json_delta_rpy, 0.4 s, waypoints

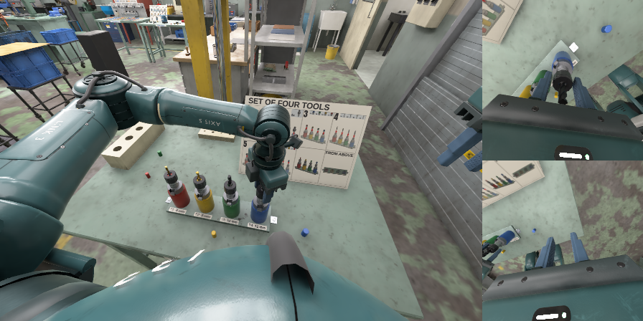R 393 -323 1103, 0 -1 -100, -12 -99 1, 31. L 372 14 935, 0 0 -100, -85 -53 0, 42. Base. Head 12 46. Camera 108 17 1320, 68 14 -72, 21 -98 0

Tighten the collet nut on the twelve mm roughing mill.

{"left": {"position": {"x": -0.3, "y": 0.0, "z": -0.1}, "rotation": {"roll": 0.0, "pitch": -0.1, "yaw": 49.3}}, "base": {"forward": -0.1, "left": 0.2, "turn_left": 0.0}, "head": {"pan": -0.1, "tilt": -0.1}}
